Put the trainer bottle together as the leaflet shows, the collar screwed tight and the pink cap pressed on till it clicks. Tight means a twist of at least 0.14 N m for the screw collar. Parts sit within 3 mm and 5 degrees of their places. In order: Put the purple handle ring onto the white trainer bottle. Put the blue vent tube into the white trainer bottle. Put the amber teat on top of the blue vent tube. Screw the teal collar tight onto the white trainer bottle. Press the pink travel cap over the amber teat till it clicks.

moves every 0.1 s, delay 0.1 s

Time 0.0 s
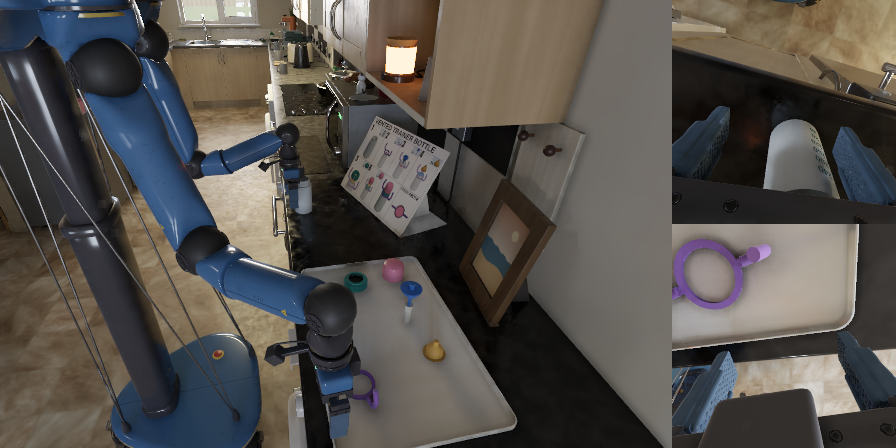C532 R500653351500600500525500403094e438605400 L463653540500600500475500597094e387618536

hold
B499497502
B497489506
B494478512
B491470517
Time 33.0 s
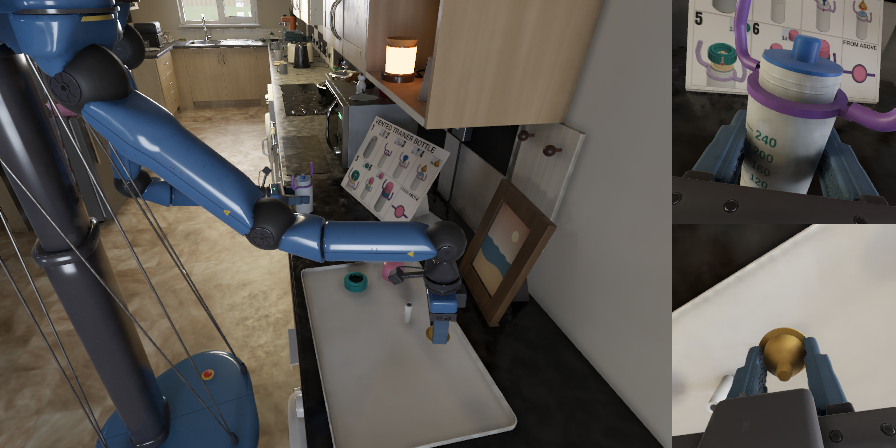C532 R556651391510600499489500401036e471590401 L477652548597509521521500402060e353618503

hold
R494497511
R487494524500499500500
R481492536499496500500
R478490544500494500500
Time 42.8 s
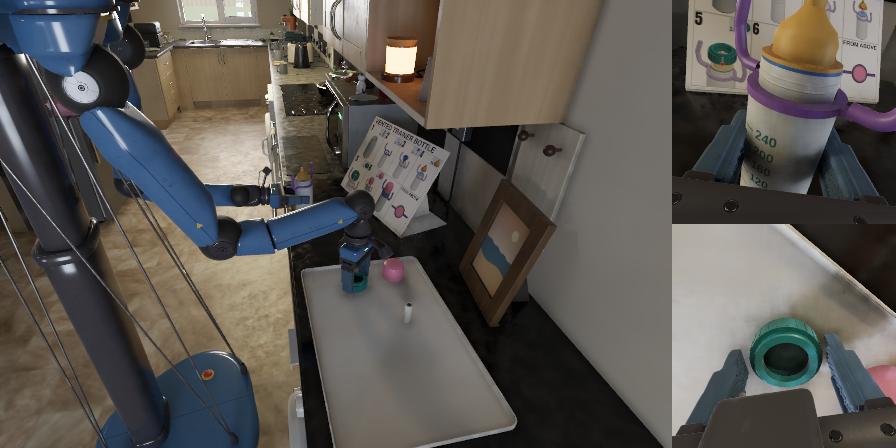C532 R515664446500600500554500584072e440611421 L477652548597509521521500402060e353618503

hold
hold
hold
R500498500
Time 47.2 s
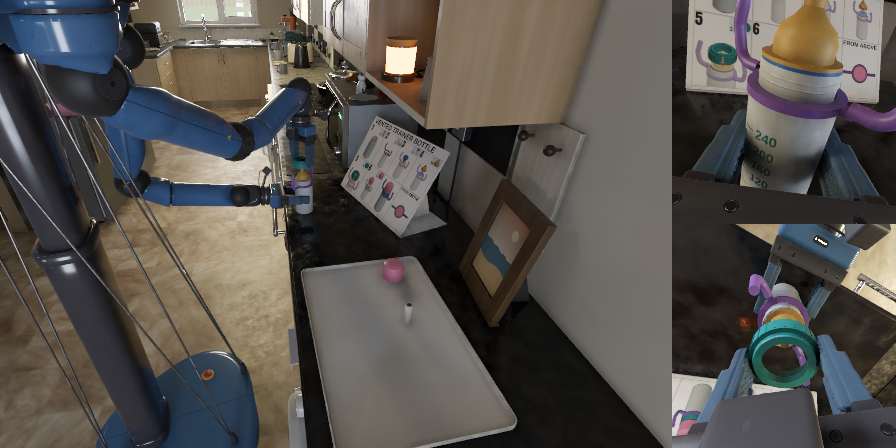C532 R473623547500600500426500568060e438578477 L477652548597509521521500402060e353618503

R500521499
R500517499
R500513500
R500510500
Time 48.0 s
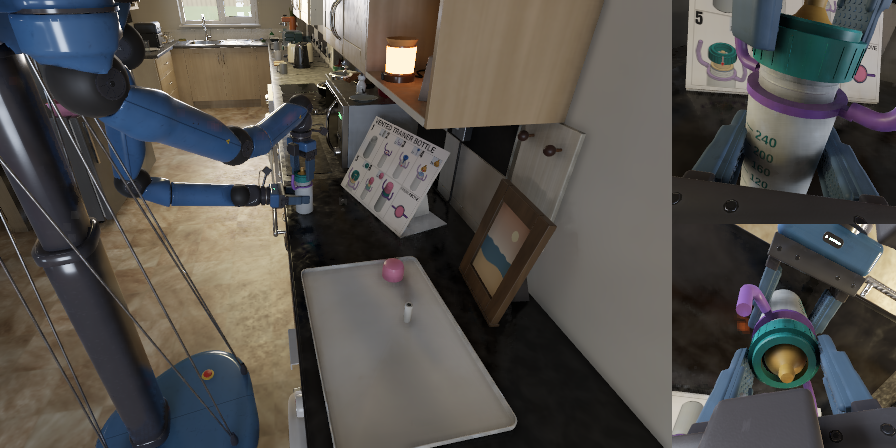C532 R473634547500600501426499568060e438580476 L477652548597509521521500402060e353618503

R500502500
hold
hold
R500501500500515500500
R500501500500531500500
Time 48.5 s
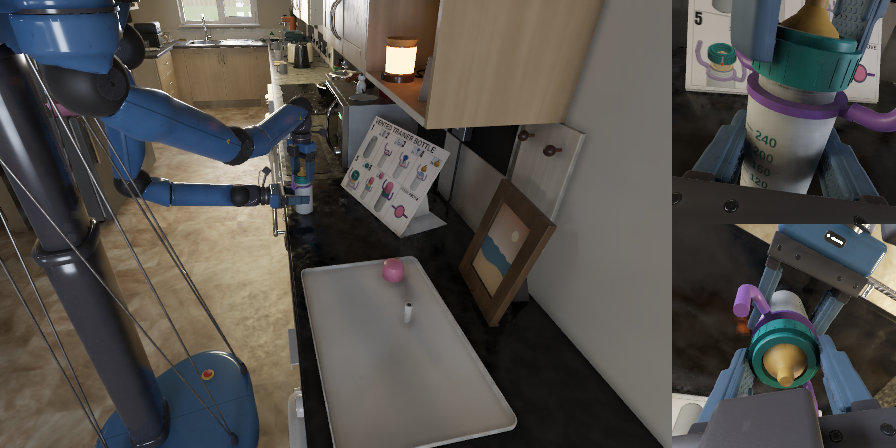C532 R473635547500600500426500568060e438580476 L477652548597510521521500402060e352618503

R500501499500543500500
R500501499499550500500
R500501499499553500500
R500501499499553500500
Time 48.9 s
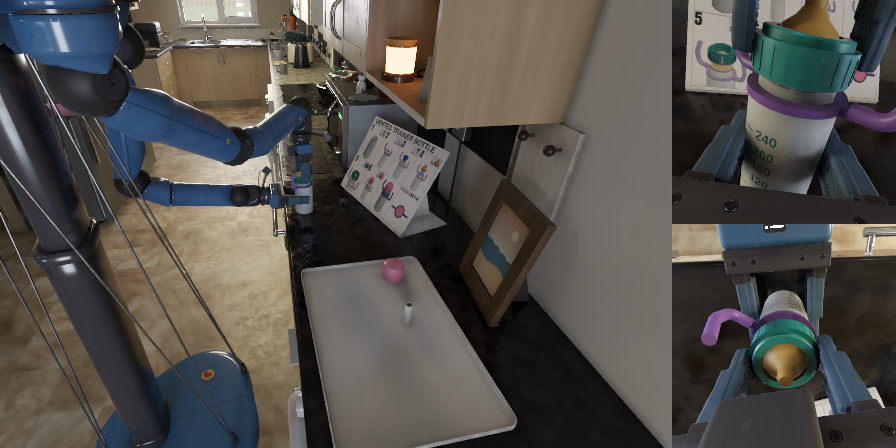C532 R473635547500600500478500597060e438580476 L477652548597510521521500402060e352618503

R500501499499552500500
R500501499499552500500
R499501499499553500500
R499501498499553500500
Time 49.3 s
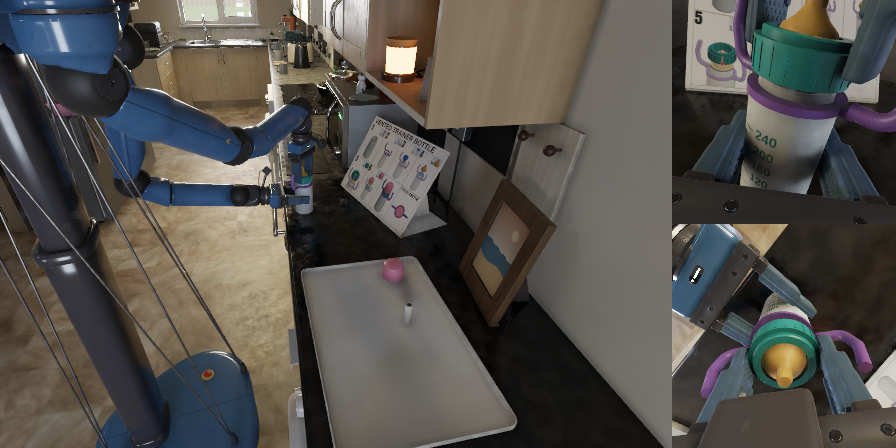C532 R473636547500600500555500584060e438580476 L477652548597510521521500402060e353618503

R499501498499552501500
R499501499498552501500
R499501499498553501500 L500499501500500500500
R499501499499553501500
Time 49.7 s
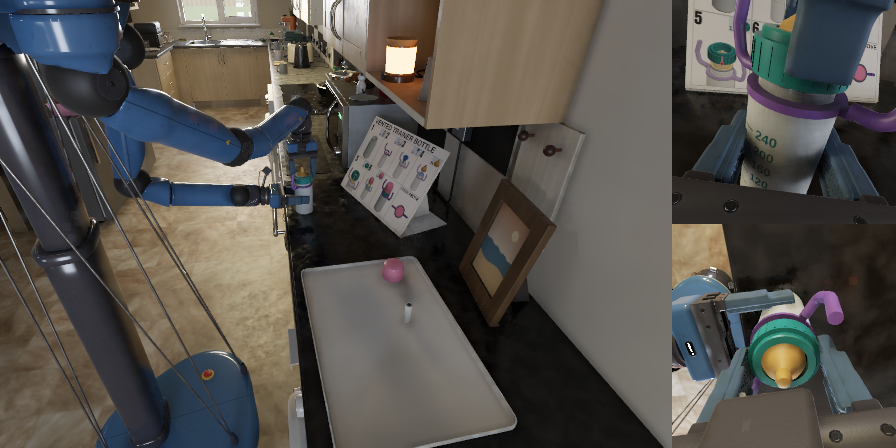C532 R473636547500600500598500519060e437580476 L477652548597510521521500402060e352618503

R499500499499553501500
R499500499499552501500
R499500499500552501500
R499500499500553501500
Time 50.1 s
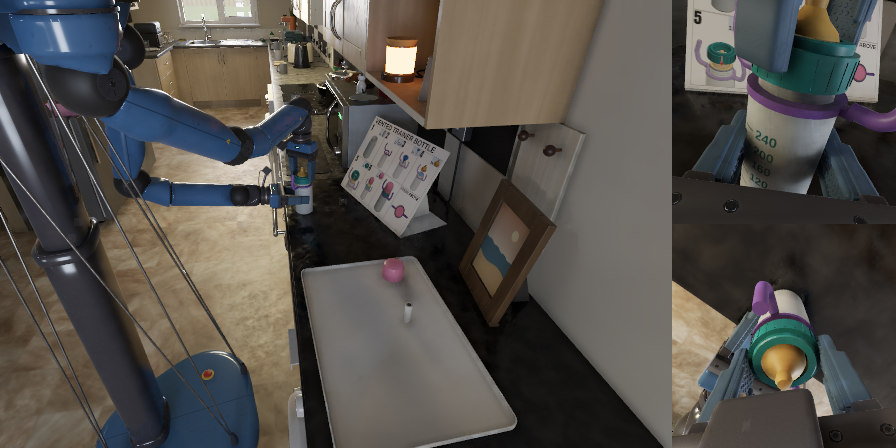C532 R473636547500600500581500442060e438580476 L477652548597510521521500402060e352618503

R499500499499553501500
R499501500499552501500
R499500500500552501500
R499500500500552500500
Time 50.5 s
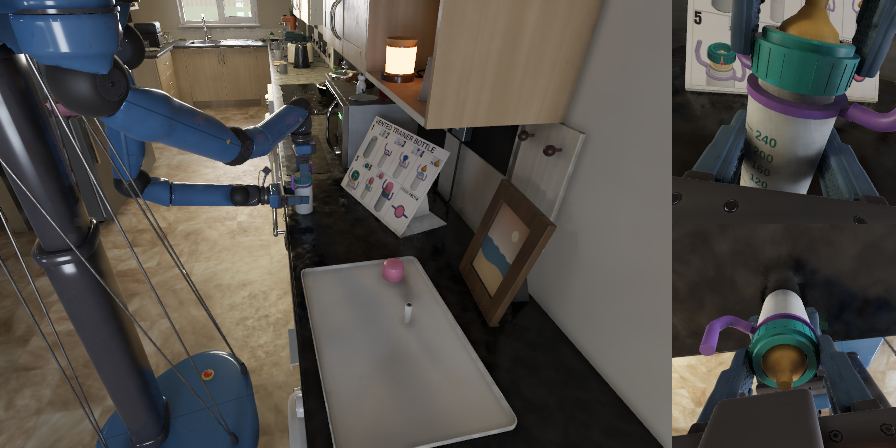C532 R473636547499600500514500401060e438580476 L477652548597510521521500402060e352618503

R499500500499553500500
R500500499499553501500
R500500499500552500500
R500500499500552500500
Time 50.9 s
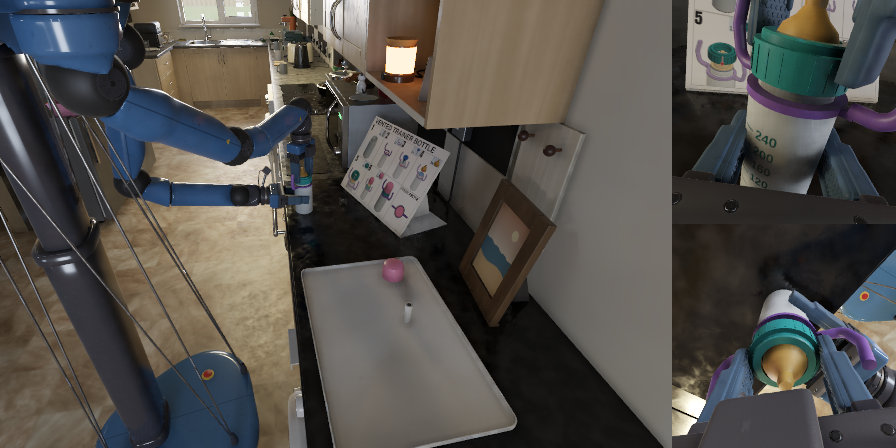C532 R473636547499600501439500421060e438580476 L477652548597510521521500402060e352618503

R500500499499553500500
R500500499499551500500
R500500499499544500500
R500500499499535500500
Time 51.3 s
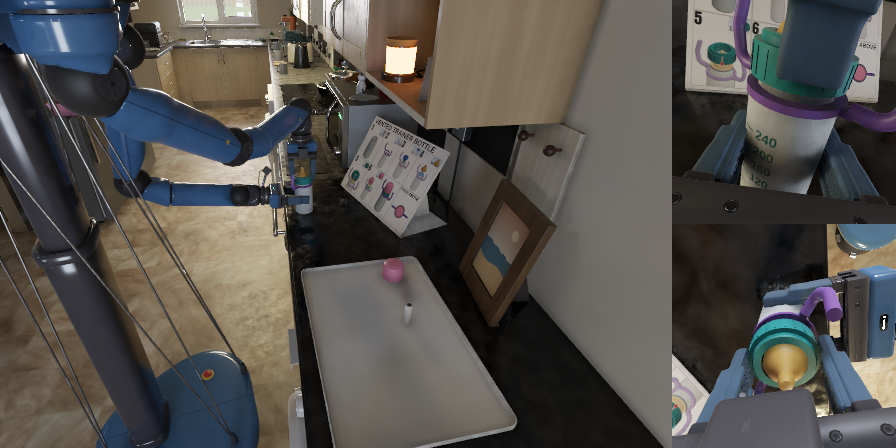C532 R473636547500600501401500488060e437581475 L477652548597510521521500402060e352618503

R499500499499519500500
R499500499499506500500 L500499500
hold
hold
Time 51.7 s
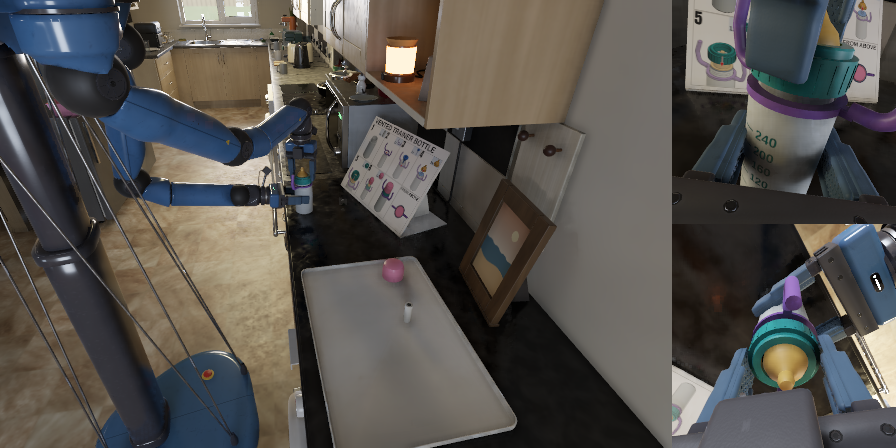C532 R473636547500600501402500521060e437581475 L477652548597510521521500402060e352618503

R500500499500500501515
R500500499500500501507
hold
hold
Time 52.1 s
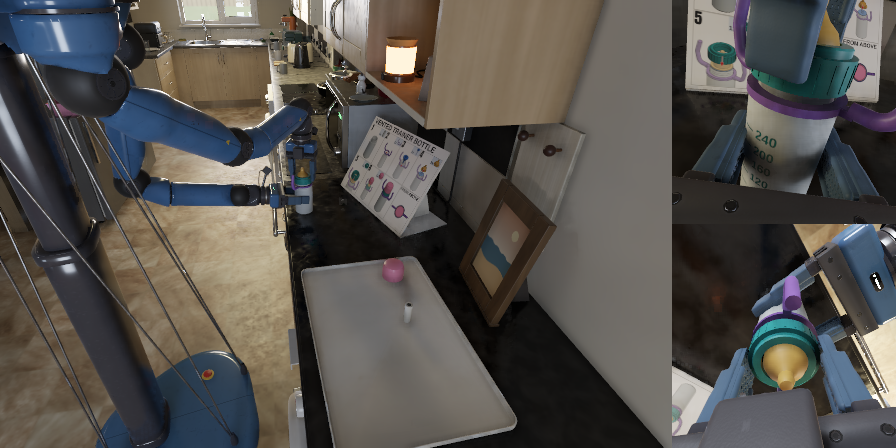C532 R473636547500600501402500521065e437581475 L477652548597510521521500402060e352618503

hold
hold
R500499500500492500500
R500499500500478500500
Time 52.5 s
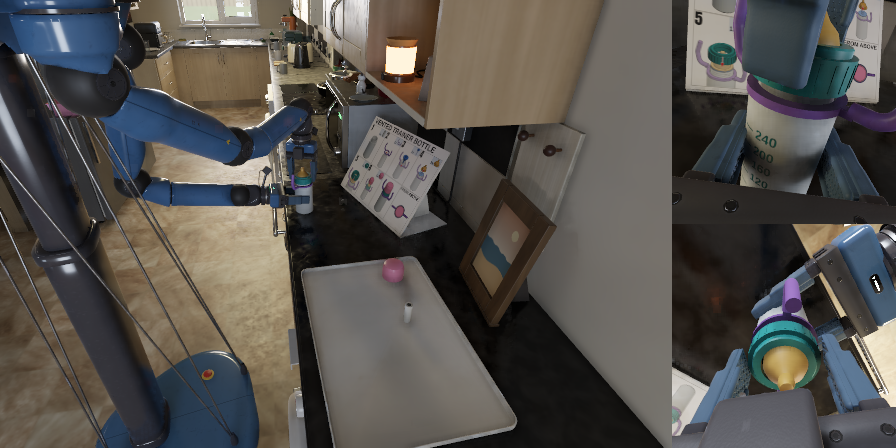C532 R473636547499600500402499520067e438581475 L477652548597510521521500402060e352618503

R500499500500464500500
R499500500500455500500
R499500500501451500500
R500499500501450500500
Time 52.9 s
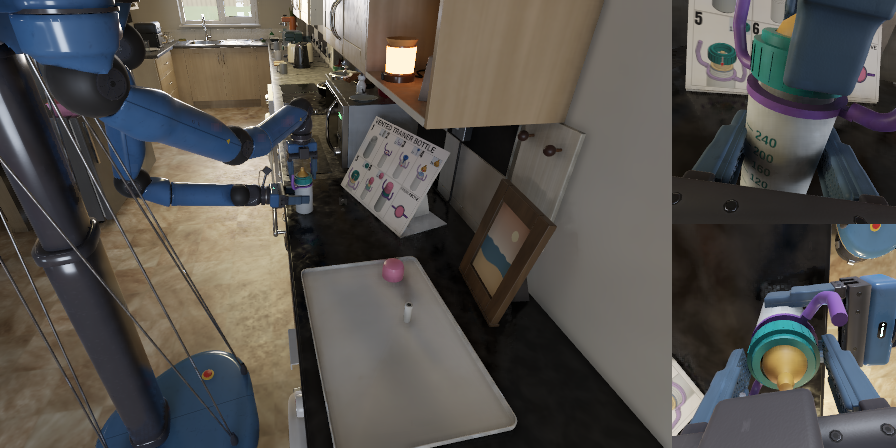C532 R473636547499600500407499463067e438580476 L477652548597510521521500402060e352618503

R500499499500450500500
R500500499500449500500
R500500500500449500500
R500500500500449500500
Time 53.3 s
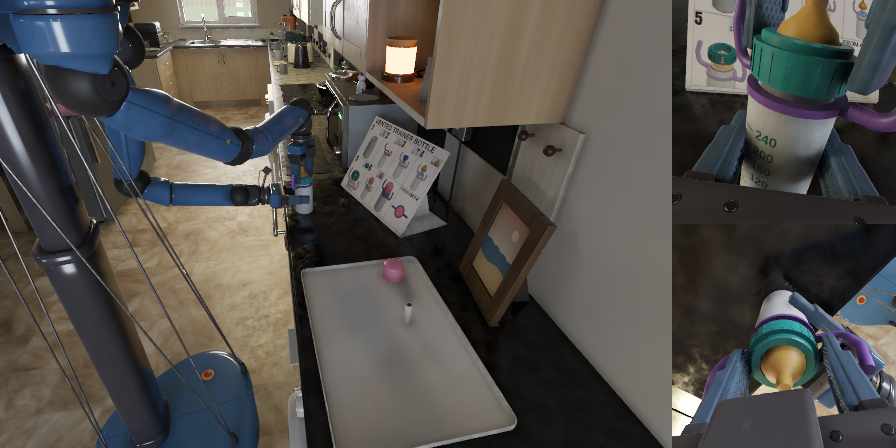C532 R473636547499600500460500408067e438580476 L477652548597510521521500402060e352618503

R499499500501449500500
R499499499501450500500
R500500499500450500500
R500500499500449500500
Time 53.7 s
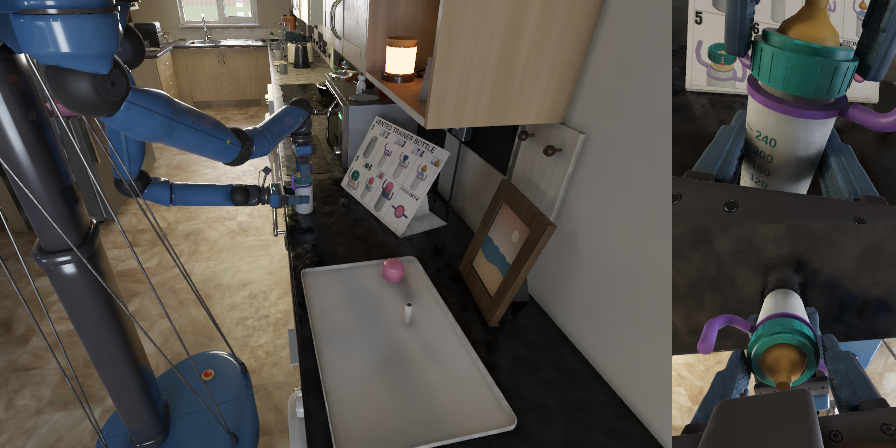C532 R473636547499600500535501406067e438581475 L477652548597510521521500402060e352618503

R500499500500449500500
R500500500500450500500
R500500500500450500500
R500499500500449500500
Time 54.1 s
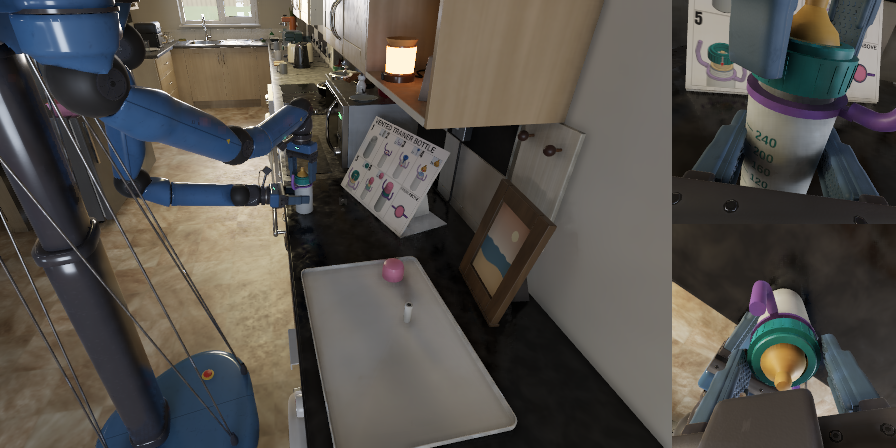C532 R473636547499600499591501458067e438580476 L477652548597510521521500402060e352618503

R499499500500449500500
R499500499500449500500
R500500499500449500500
R500500500500450500500
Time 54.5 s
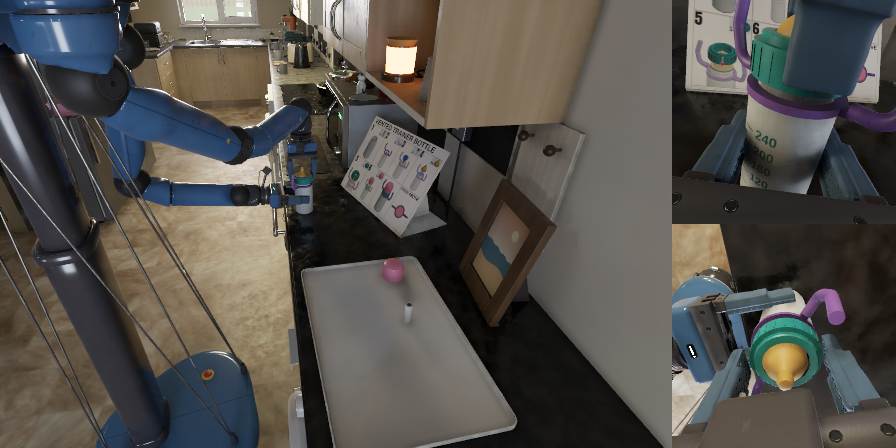C532 R473636547499600499594501534067e438580476 L477652548597510521521500402060e352618503

R500500500501450500500
R500499500501449500500
R500499499500449500500
R500500499500449500500
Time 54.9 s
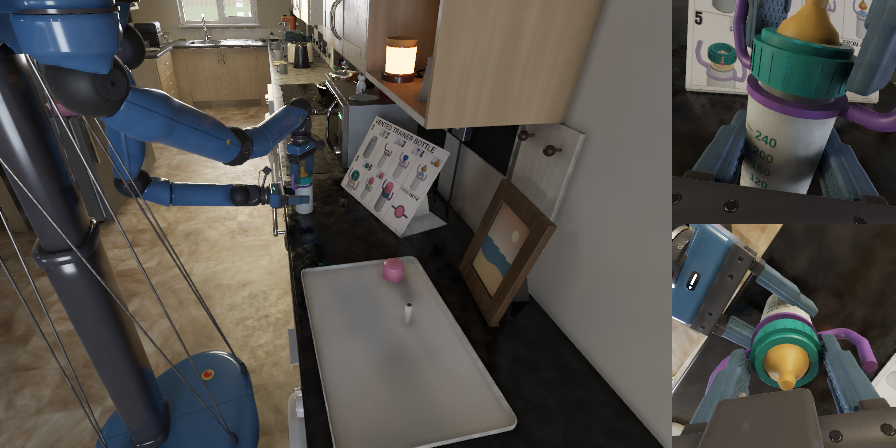C532 R473636547500600500543500590067e437581476 L477652548597510521521500402060e352618503

R500500500500454500500
R500500500500461500500
R499499500500473500500
R499499500500488500500
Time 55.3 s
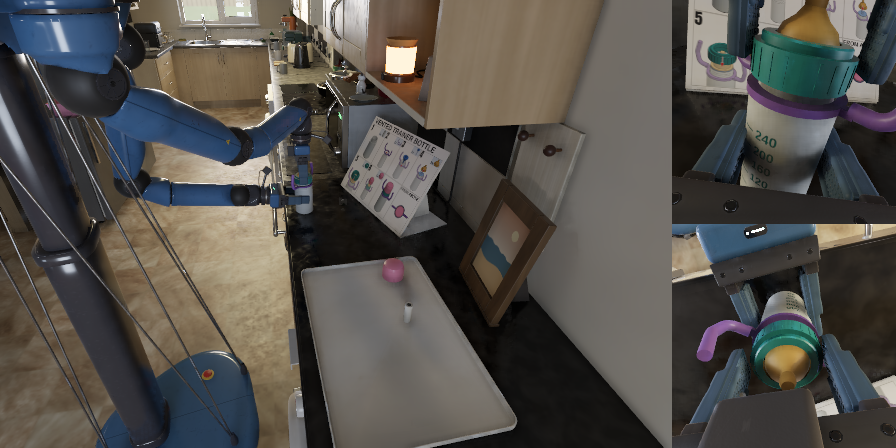C532 R473636547500600499480501598067e437580476 L477652548597510521521500402060e352618503

R500500500
hold
R500499499500501500488
hold
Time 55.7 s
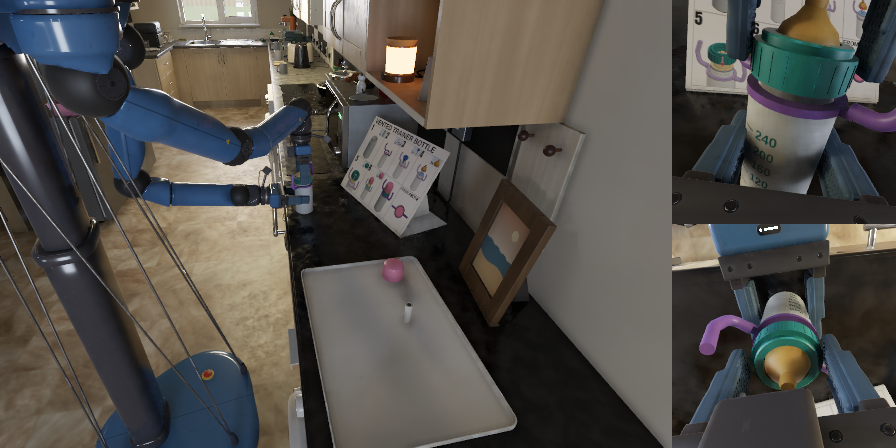C532 R473636547500600499474501597067e437580476 L477652548597510521521500402060e352618503

R500500500
hold
hold
hold
R500500499500508500500
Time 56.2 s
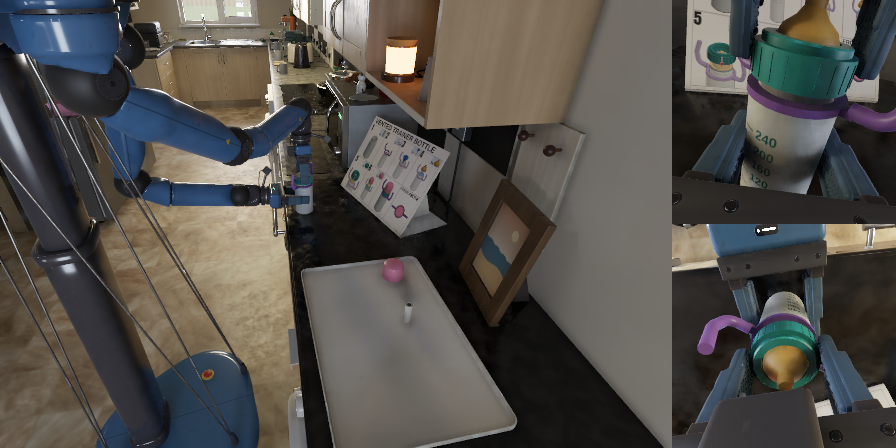C532 R473636547500600500475500597061e437580476 L477652548597510521521500402060e352618503

R500500499500522500500
R500500499500535500500
R500500499499545500500
R500500499499550500500
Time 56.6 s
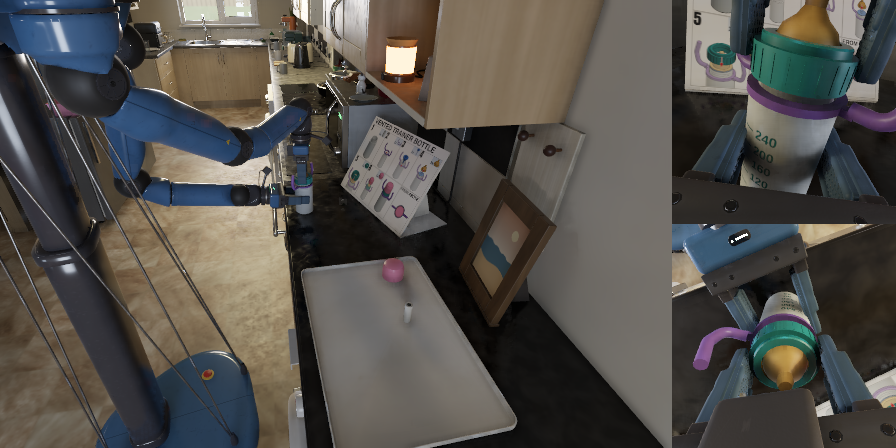C532 R473636547500600500505500600061e437581475 L477652548597510521521501402060e352618503

R500500499499551500500
R500501498499551500500
R500500498499550500500
R499500498499551500500
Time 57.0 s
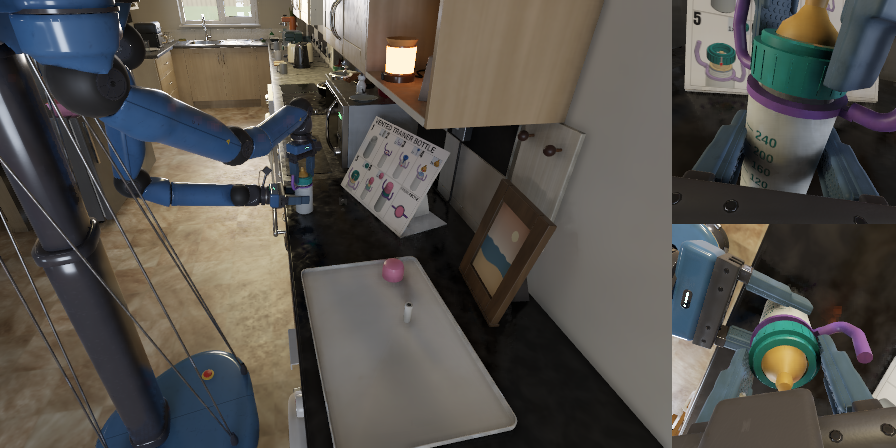C532 R473636547500600500572500569061e438580476 L477652548597510521521501402060e352618503

R499500498499551500500
R499501498499551500500 L500500501
R499501498499551501500
R499501498499551501500
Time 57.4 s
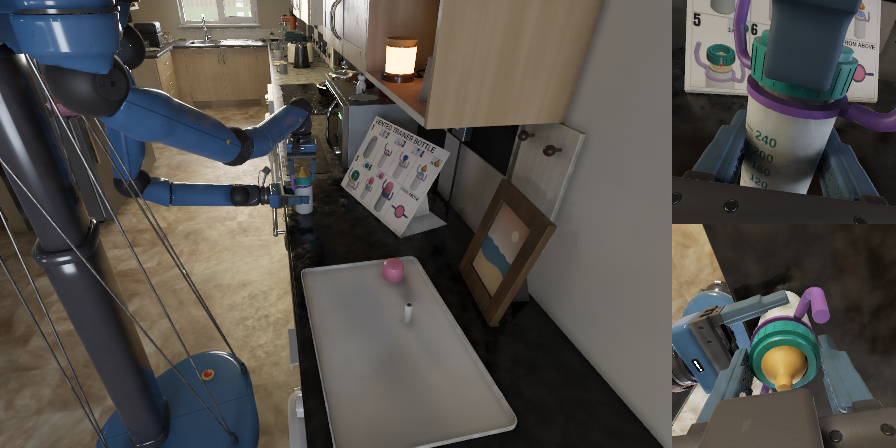C532 R473636547500600500600500499061e437581475 L477652548597509521521501402060e352618503

R499500498499551501500
R499500498499551500500
R499501499499550500500
R499501499499550501500
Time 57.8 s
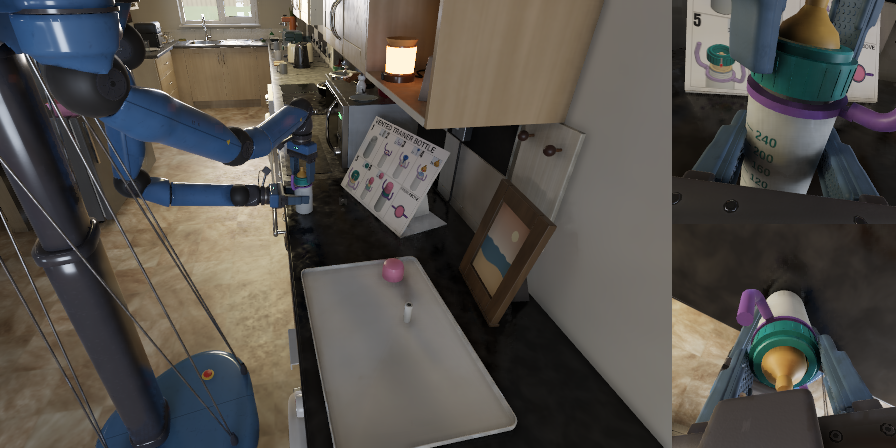C532 R473636547499600501571501429061e438581475 L477652548597509521521501402060e352618503

R499500498499551501500
R499500498499551500500
R499501499499551500500
R499501499499551500500
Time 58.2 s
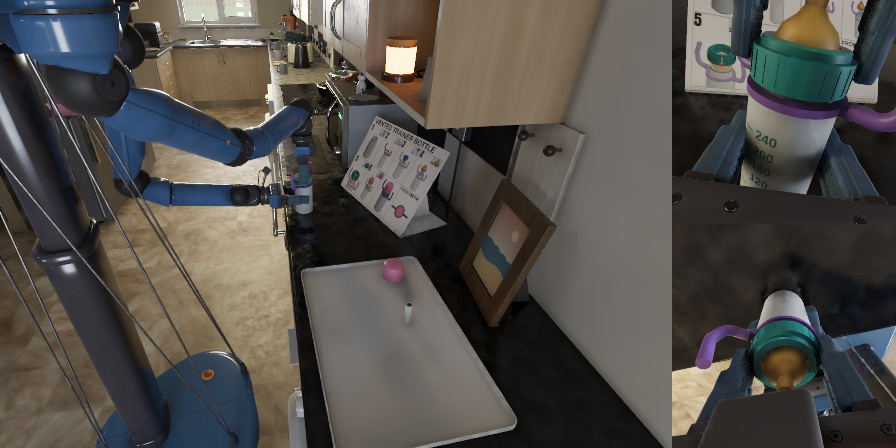C532 R473637547499600501502501400061e438581475 L477652548597509521521500402060e352618503

R498500499499551500500
R498500499499550501500
R498500499499550501500
R499500499499547501500
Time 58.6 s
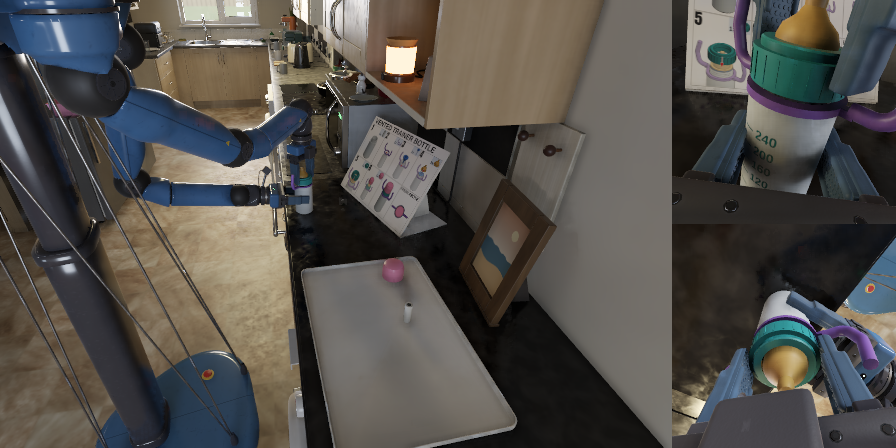C532 R473637547500600501432501427061e437581475 L477652548597510521521500402060e352618503

R499500499499539501500
R499500499499530500500
R499500500500522500500
R499500500500515501500
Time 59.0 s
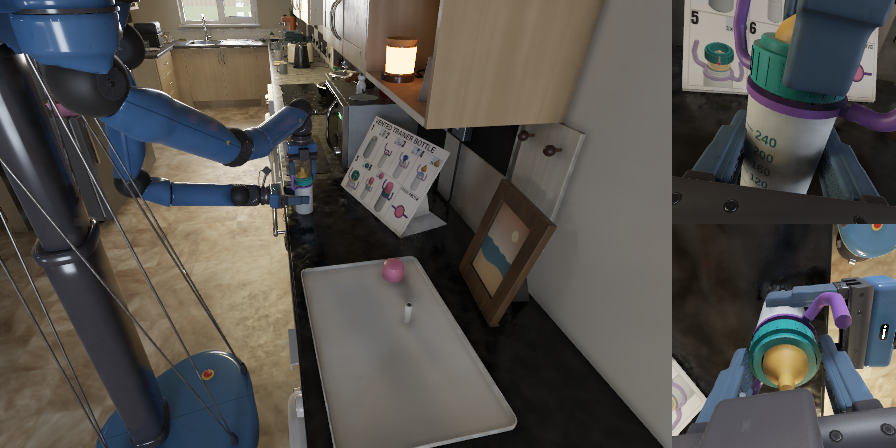C532 R473637547500600500403500476061e437581475 L477652548598509520520500402060e353618503

R499500499500510500500
R499500499499506500500
hold
hold
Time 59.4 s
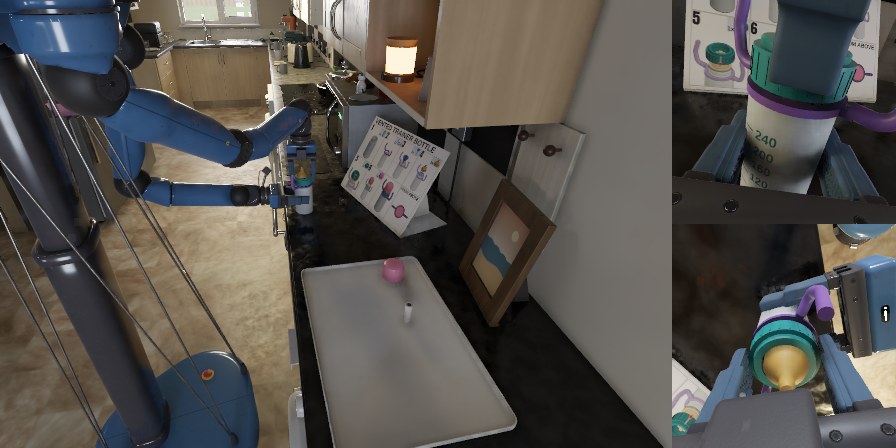C532 R473637547500600500400500492061e437581475 L477652548597509520520500402060e353618503

R499500500500500501514
R499500500500500501507
hold
hold
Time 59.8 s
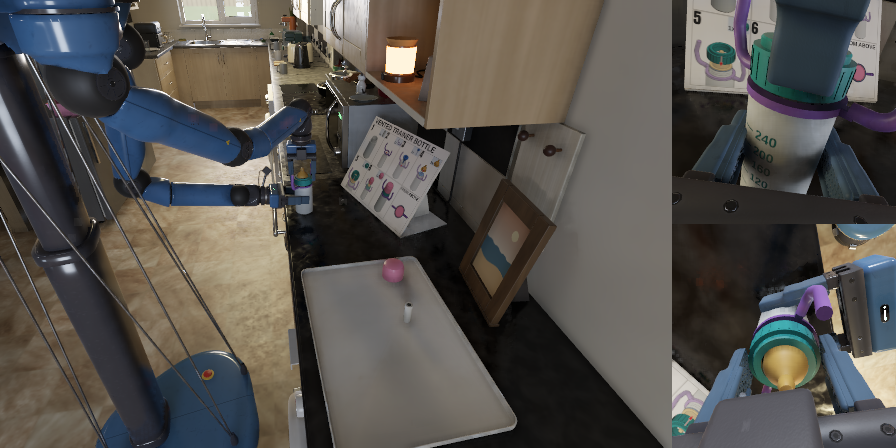C532 R473637547500600500400500492071e437581475 L477652548597510521521500402060e352618503

hold
hold
hold
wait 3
R500487500503500498500
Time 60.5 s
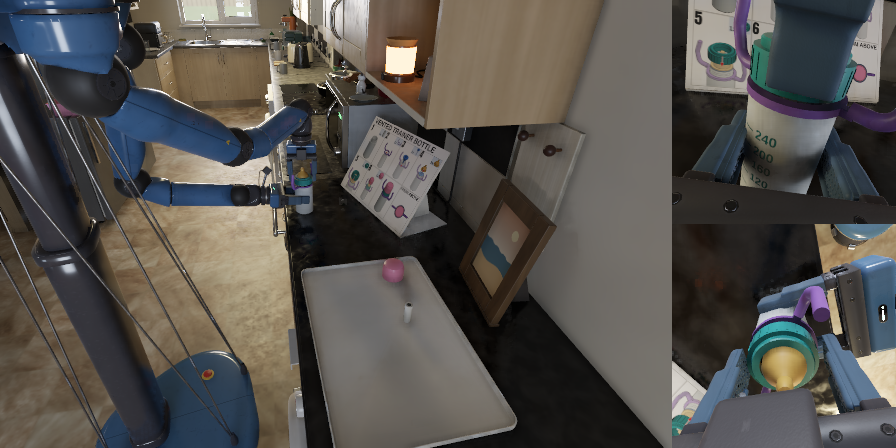C532 R473637547499600500400499492068e437581475 L477652548597510521521500402060e352618503

R502474499505500497500
R510470488504500498500
R519471475503499498500
R526483465502494498500
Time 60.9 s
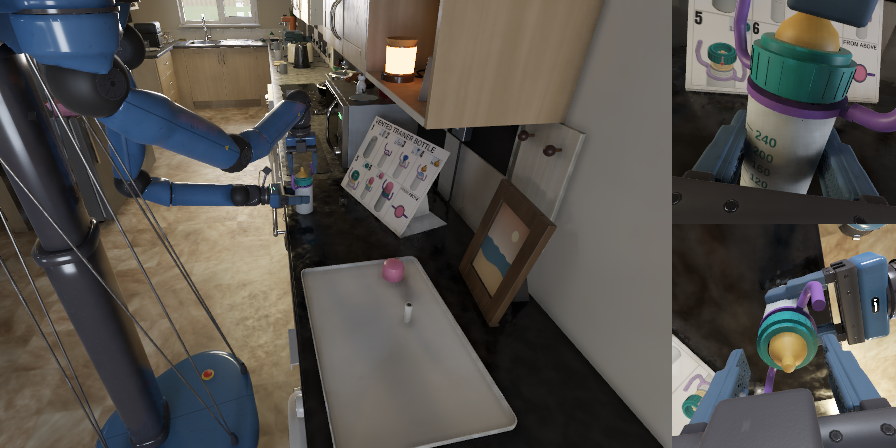C532 R475628545502600505400503492068e437585472 L477652548597510521521500402060e352618503

R530495459501488497500
R532503457500484497500
R532507458499483497514
R531510458498482498500
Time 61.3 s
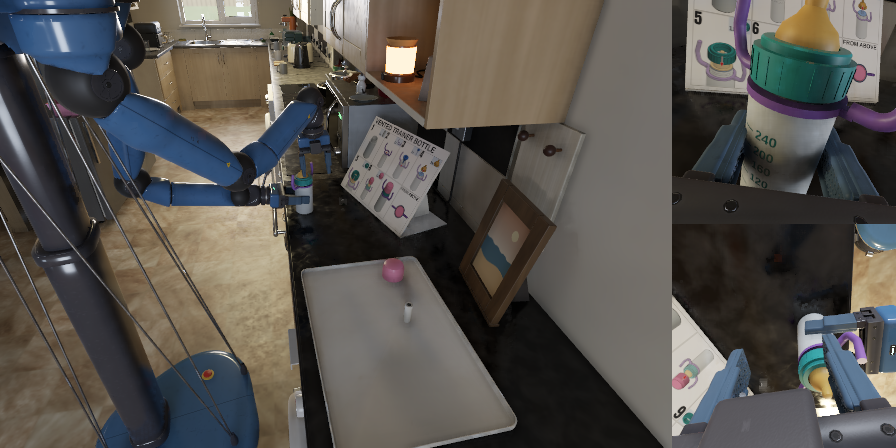C532 R488624528505599509403507477068e441593462 L477652548597510521521500402060e352618503

R530513458497482498500
R529515459497482498500
R529516459497481499500
R529517459496481500500
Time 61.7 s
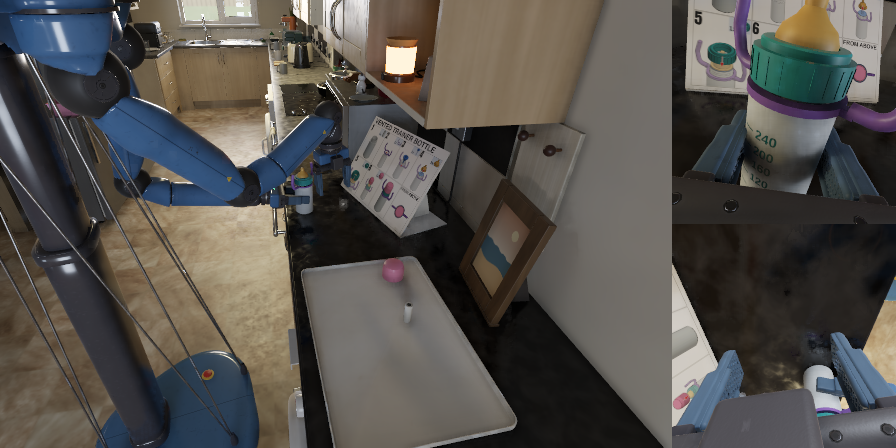C532 R501630510506600507413509451082e445597452 L477652548597510521521500402060e352618503

R529517459496482500500
R529517459496482501500
R529516459497481501500
R529515460498481501500
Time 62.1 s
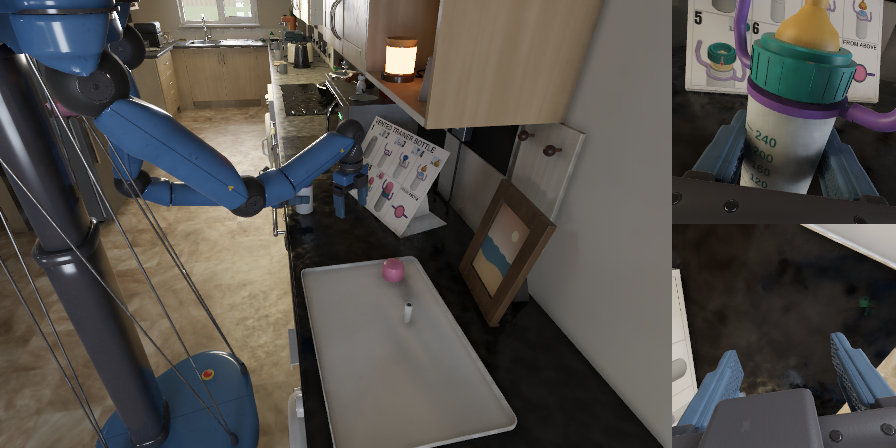C532 R515637492504600503431505428082e451599444 L477652548597510521521500402060e352618503

R528515459498482501500
R529514459498482501500
R529513459498482501500
R529511460499483500500
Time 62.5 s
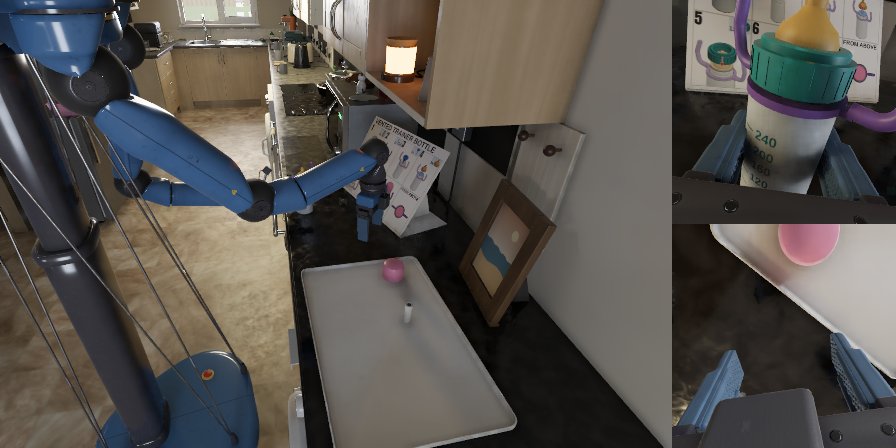C532 R528644474501600501454501411082e457597437 L477652548597510521521500402060e352618503

R527511463500486500500
R521508471500492500500
R514506479499497500500
R507502490
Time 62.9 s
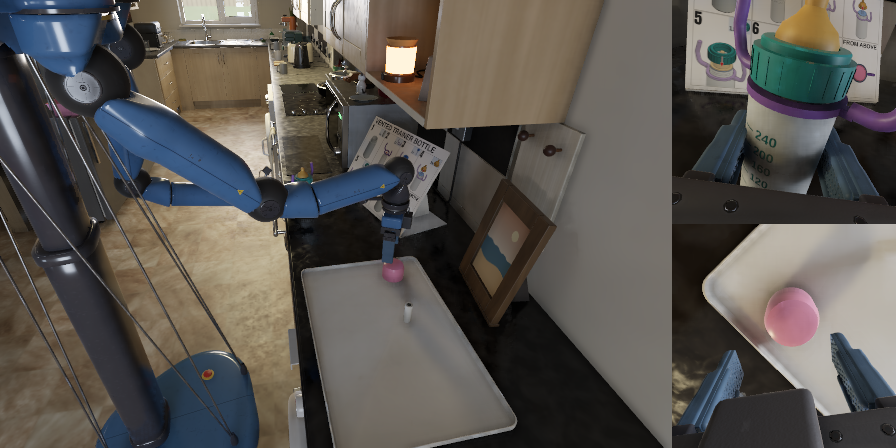C532 R539649459500600501473501404082e464593431 L477652548597510521521500402060e352618503

hold
R500499500
hold
R500501500
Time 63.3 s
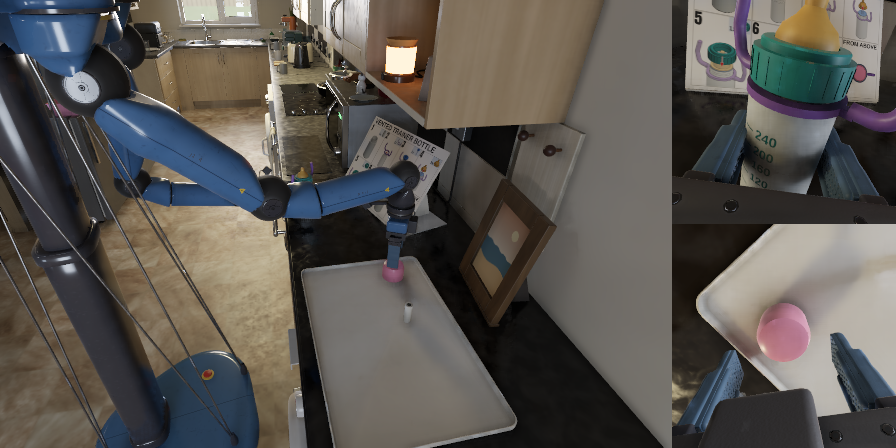C532 R541650456500600500473500404082e466592430 L477652548597510521521500402060e352618503

R500508500
R500516500
R499522500
R500523501500500500487
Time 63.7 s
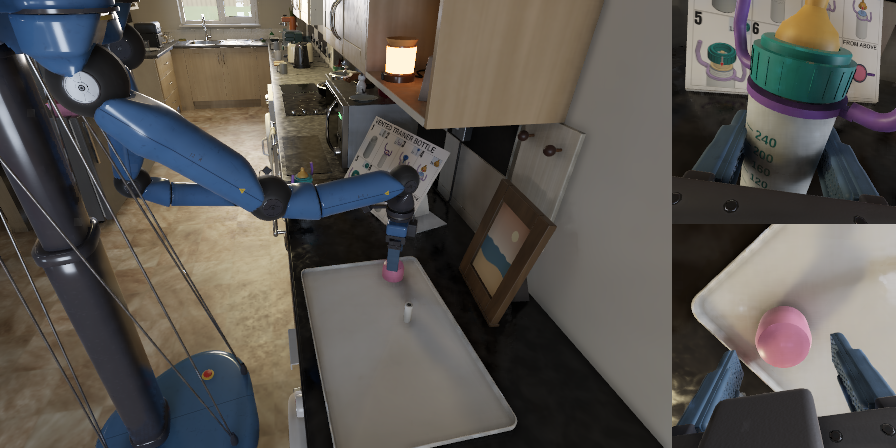C532 R542654456500600500473500404082e466592430 L477652548597510521521500402060e352618503

R500518501
R500512500
R499506499
hold
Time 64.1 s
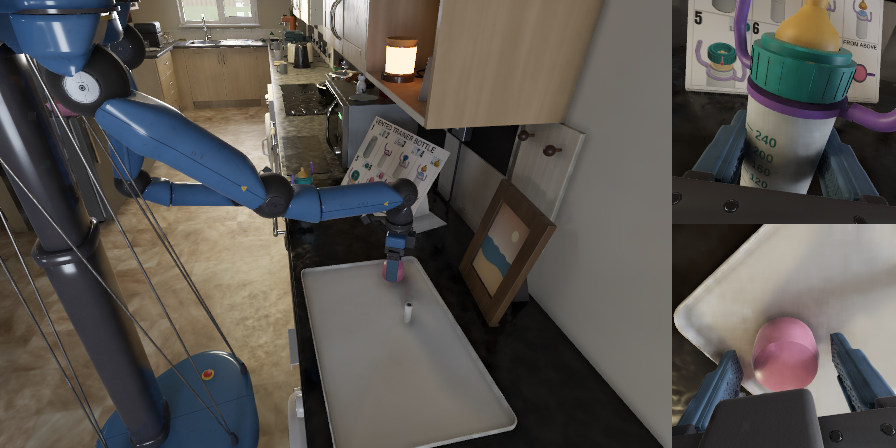C532 R542662456500600500473500404082e467591430 L477652548597510521521500402060e352618503

R499500500
R500500500500500500479
hold
hold
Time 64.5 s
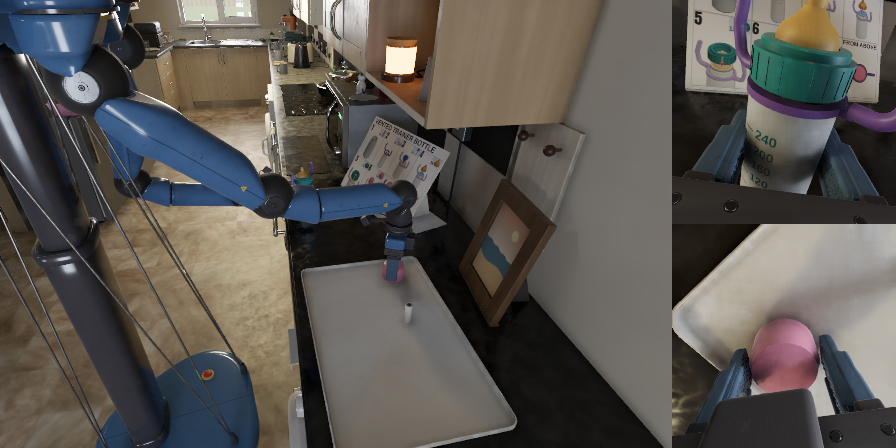C532 R541662456500600500473500404059e467591430 L477652548597510521521500402060e352618503

hold
R499498500
R499492500
R500485500
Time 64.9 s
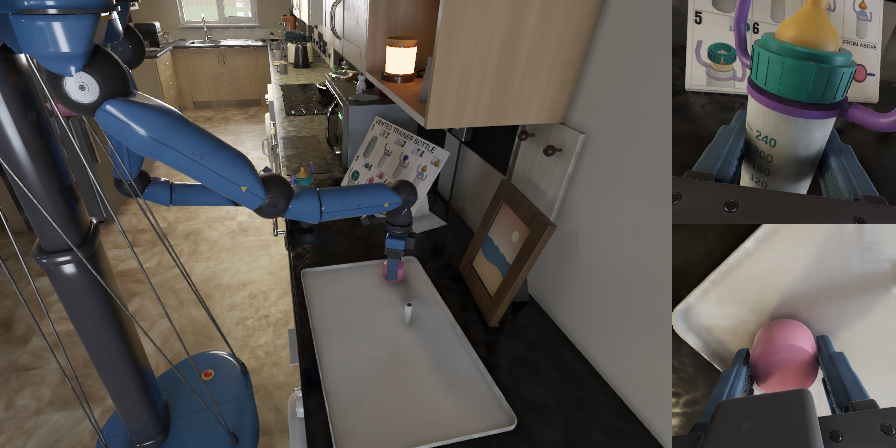C532 R541662456500600500473500404058e467591430 L477652548597510521521500402060e352618503

R500479500
R500476500
R500479500
R500485500
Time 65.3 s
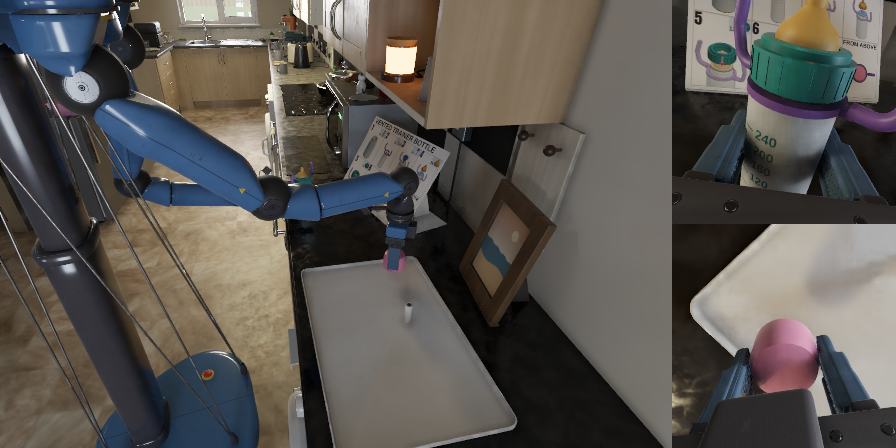C532 R542653456500600500473500404058e466592430 L477652548597510521521500402060e352618503

R499493500
hold
R500500500
hold
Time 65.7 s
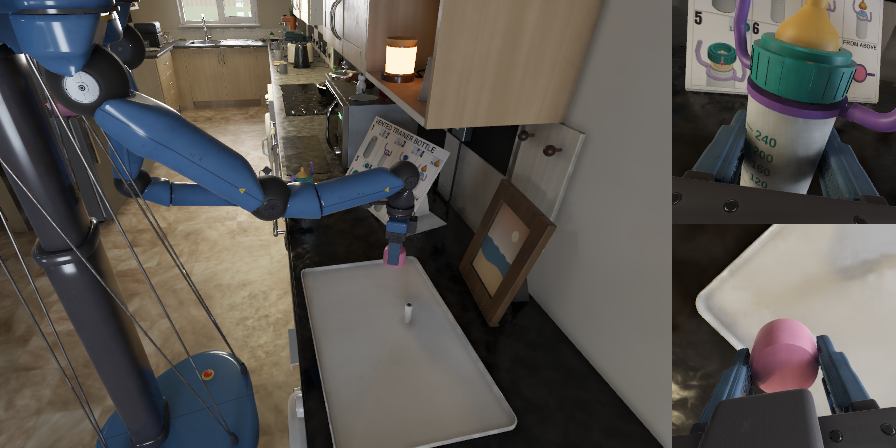C532 R541650456500600500473500404058e466592430 L477652548597510521521500402060e352618503

R499498501
R493495509501499499500
R485491520501497498500
R477486531500491498500
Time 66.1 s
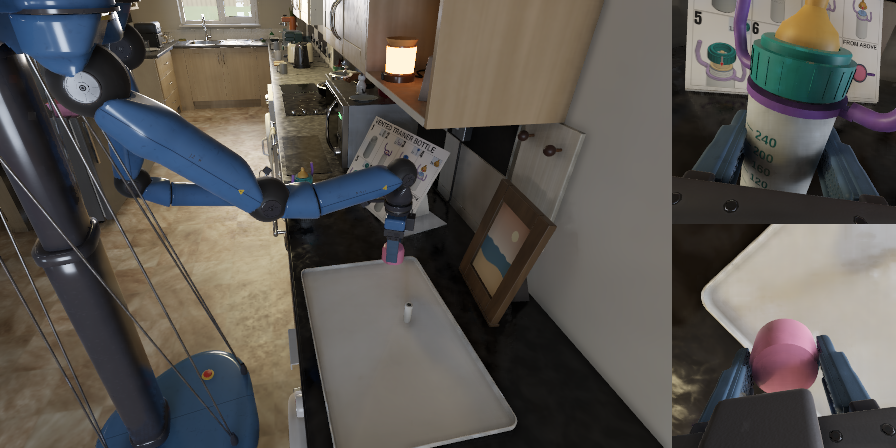C532 R539649459501600501475501403058e465593430 L477652548597510521521500402060e352618503

R473482538500485499500
R471482541501482499500
R471482541501481498500
R471482541501480497500
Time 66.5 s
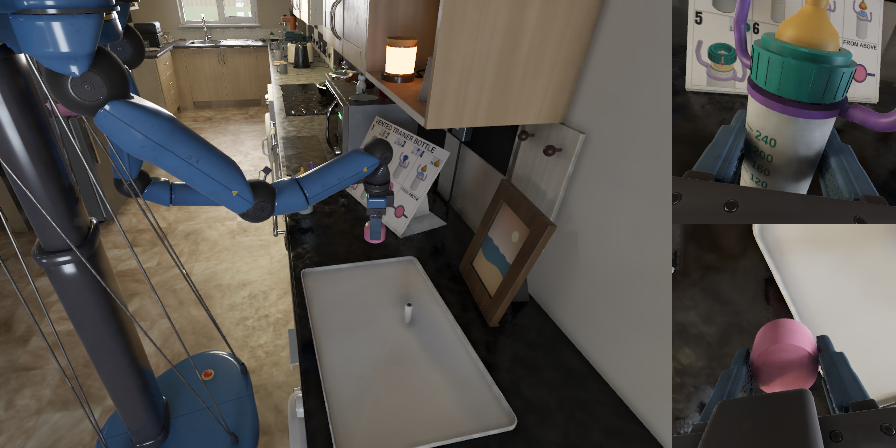C532 R527641476504600502497502400058e457597436 L477652548597510521521500402060e352618503

R471481541502479497500
R470481541502479497500
R471481542502480496500
R471482542502480496500
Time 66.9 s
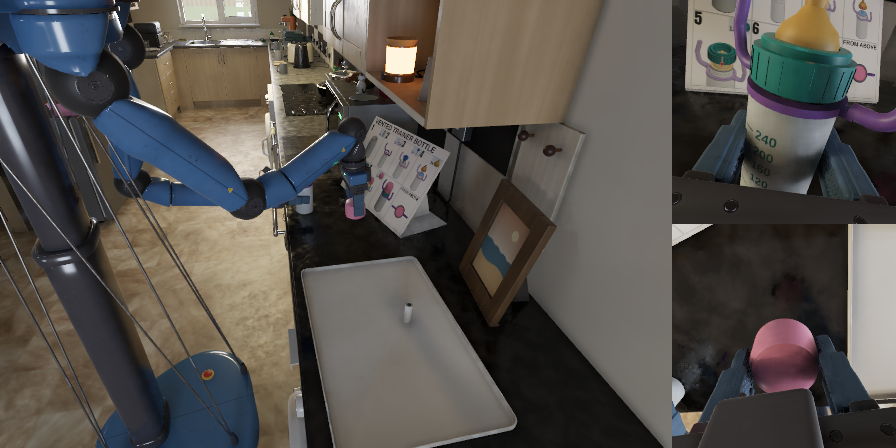C532 R514633494508599506529503404058e450599443 L477652548597510521521500402060e352618503

R470481542502480497500
R471481542502480497500
R471482542501480498500
R469484542499480499500
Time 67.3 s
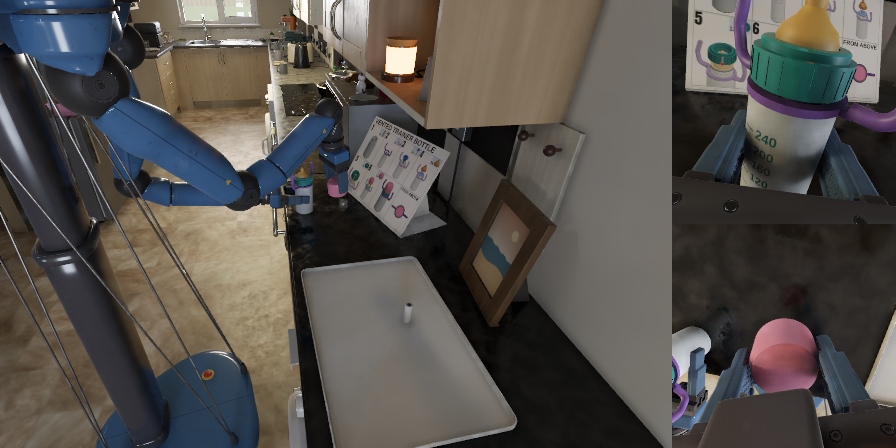C532 R501625512511599512557503418058e445598451 L477652548597510521521500402060e352618503

R469486542499480499500
R468490542499479499500
R468492543498480500500
R469495541496483502500
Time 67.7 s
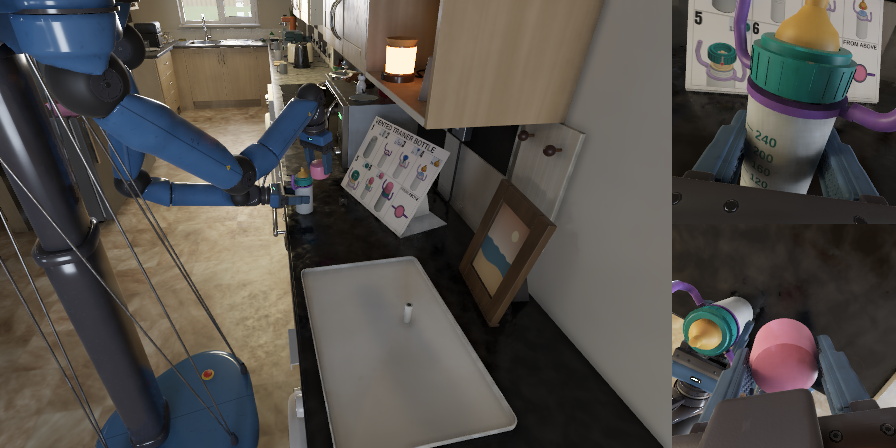C532 R487619531508599512580501440058e441593461 L477652548597510521521500402060e352618503

R470497538493486504500
R476499529492491505500
R483499519493496504500
R491499509496499503500
